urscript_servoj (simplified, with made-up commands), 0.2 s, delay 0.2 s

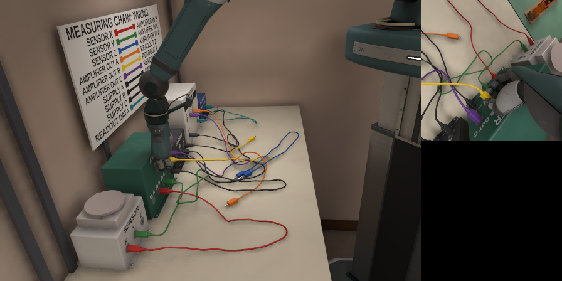R joints 29 75 67 34 -89, 561 -317 117, -24 -55 -80, 45 67 -60, 8, tips 15 39 122, 24 62 124, 7 62 124. Torso joints 849. Base. Camera 751 503 567, -34 -83 -44, -91 41 -9
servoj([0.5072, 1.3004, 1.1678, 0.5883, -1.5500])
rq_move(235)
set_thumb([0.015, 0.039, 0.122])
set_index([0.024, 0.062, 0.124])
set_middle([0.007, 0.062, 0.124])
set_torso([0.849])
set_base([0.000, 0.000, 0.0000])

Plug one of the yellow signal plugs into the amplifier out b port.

servoj([0.5092, 1.3138, 1.1346, 0.6065, -1.5524])
rq_move(255)
set_thumb([0.016, 0.066, 0.108])
set_index([0.021, 0.047, 0.119])
set_middle([0.005, 0.045, 0.115])
set_base([0.000, 0.000, 0.0002])
